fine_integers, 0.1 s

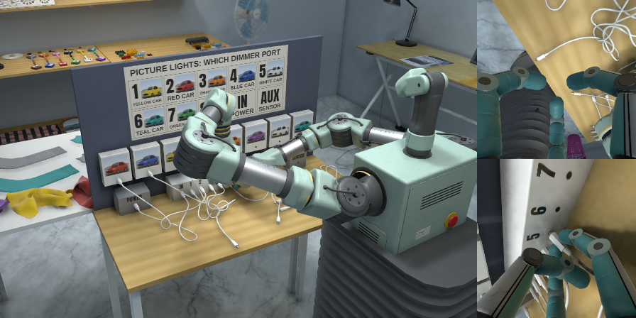R 644 182 37, 76 9 -64, -64 26 -72, 20, tips 0 28 103, 11 6 148, -13 6 149. L 421 345 208, 0 1 -100, 100 0 0, 28, tips 0 22 132, 19 -11 133, -19 -11 133. Base. Camera -649 927 924, 76 -46 -47, -51 -86 0
64410,18155,3748,-14546,18273,-5818,2025,0,2840,10253,1082,567,14843,-1251,573,14942,42108,34549,20818,-22203,-22170,-65,2778,0,2182,13234,1920,-1099,13280,-1896,-1061,13265,0,0,0

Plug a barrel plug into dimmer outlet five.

64490,18092,3730,-14540,18270,-5834,339,0,2830,10167,516,414,14616,-629,362,14700,42098,34538,20824,-22226,-22144,-45,2820,0,2177,13233,1986,-1033,13270,-1924,-1069,13280,11,-2,0
